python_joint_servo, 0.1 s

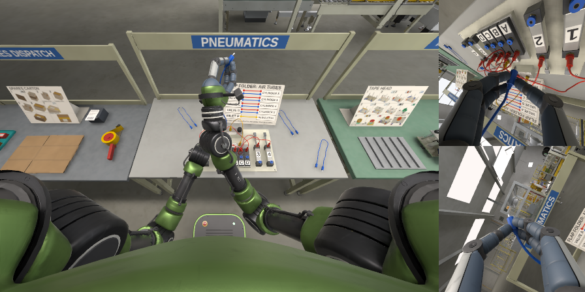R joints -44 9 134 -91 -25 -159, 524 -21 684, 92 -31 22, 3 -51 -86, 2, tips 0 -8 144, 12 9 146, -12 13 147. L joints -25 -9 116 -22 -70 -77, 507 15 200, 44 -56 -70, 54 79 -30, 5, tips 0 12 145, 12 -11 146, -12 -9 147. Torso joints 798. Base. Head 0 60. Camera 99 1 937, 50 0 -87, 0 -100 0
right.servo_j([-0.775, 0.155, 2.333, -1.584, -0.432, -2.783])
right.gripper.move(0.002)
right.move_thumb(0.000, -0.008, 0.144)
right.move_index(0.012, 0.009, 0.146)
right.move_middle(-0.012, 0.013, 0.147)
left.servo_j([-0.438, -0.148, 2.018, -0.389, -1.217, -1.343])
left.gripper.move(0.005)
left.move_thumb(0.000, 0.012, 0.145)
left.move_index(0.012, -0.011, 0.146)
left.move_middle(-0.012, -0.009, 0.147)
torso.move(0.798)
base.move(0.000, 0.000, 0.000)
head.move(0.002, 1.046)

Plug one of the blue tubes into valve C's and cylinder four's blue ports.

right.gripper.move(0.000)
right.move_thumb(0.000, 0.006, 0.137)
right.move_index(0.012, -0.003, 0.141)
right.move_middle(-0.012, -0.003, 0.141)
left.gripper.move(0.000)
left.move_thumb(0.000, -0.001, 0.139)
left.move_index(0.012, 0.001, 0.143)
left.move_middle(-0.012, -0.002, 0.143)
